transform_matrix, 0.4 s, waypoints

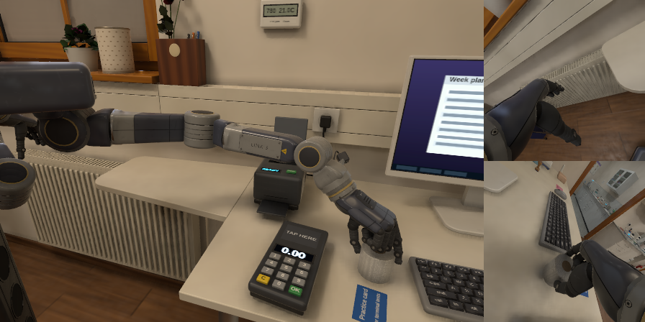R -370 -729 51, -14 -7 -99, -88 -44 16, 35, tips 15 18 124, 16 91 127, 6 44 67, -10 40 60, -21 39 54. L 419 -67 127, 2 -6 -100, -89 46 -5, 96, tips 15 12 123, 21 -106 124, 4 -106 125, -13 -107 122, -28 -104 102. Camera -646 -275 433, 82 -43 -37, -46 -89 1
right matrix: 0.450 -0.882 -0.143 -0.370 -0.893 -0.445 -0.070 -0.729 -0.002 0.159 -0.987 0.051; gripper: 0.035; thumb: 0.015 0.018 0.124; index: 0.016 0.091 0.127; middle: 0.006 0.044 0.067; ring: -0.010 0.040 0.060; little: -0.021 0.039 0.054
left matrix: -0.458 -0.889 0.019 0.419 -0.888 0.456 -0.065 -0.067 0.049 -0.047 -0.998 0.127; gripper: 0.096; thumb: 0.015 0.012 0.123; index: 0.021 -0.106 0.124; middle: 0.004 -0.106 0.125; ring: -0.013 -0.107 0.122; little: -0.028 -0.104 0.102

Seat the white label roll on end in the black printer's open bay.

right matrix: 0.450 -0.881 -0.143 -0.370 -0.893 -0.445 -0.070 -0.729 -0.001 0.159 -0.987 0.055; gripper: 0.021; thumb: 0.016 0.036 0.121; index: 0.015 0.079 0.129; middle: 0.006 0.044 0.064; ring: -0.010 0.041 0.057; little: -0.021 0.041 0.052
left matrix: -0.457 -0.889 0.018 0.420 -0.888 0.456 -0.065 -0.067 0.049 -0.046 -0.998 0.131
